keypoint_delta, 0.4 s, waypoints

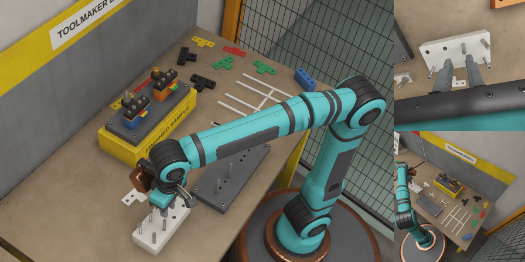R -6 1149 702, 0 100 0, -53 0 -85, 24. Camera 1292, 5 76 65, 100 -7 0

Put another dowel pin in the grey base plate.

R492567494500501498500500498
